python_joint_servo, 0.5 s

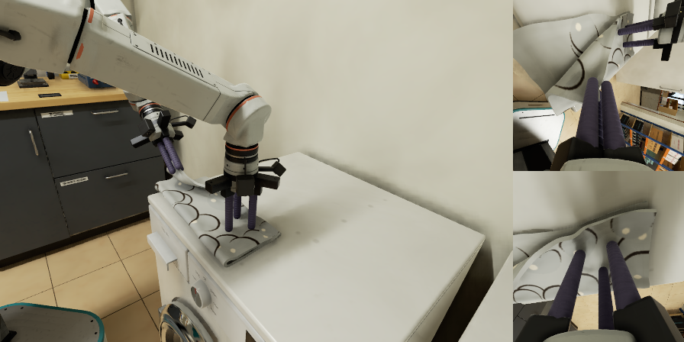R joints 112 -15 31 51 -5 -75 -20, 712 82 29, 0 1 -100, 98 -20 0, 40. L joints 158 58 -2 136 -22 5 26, 529 211 81, 55 -56 -62, 43 -44 79, 8. Torso joints 693. Camera 777 -424 406, -6 90 -44, 99 10 6
right.servo_j([1.949, -0.259, 0.535, 0.888, -0.080, -1.313, -0.352])
right.gripper.move(0.040)
left.servo_j([2.751, 1.012, -0.044, 2.370, -0.379, 0.089, 0.446])
left.gripper.move(0.008)
torso.move(0.693)

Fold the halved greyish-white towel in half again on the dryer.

right.servo_j([1.944, -0.259, 0.533, 0.888, -0.081, -1.312, -0.353])
left.servo_j([2.759, 1.106, -0.090, 2.275, -0.396, -0.024, 0.425])
left.gripper.move(0.005)
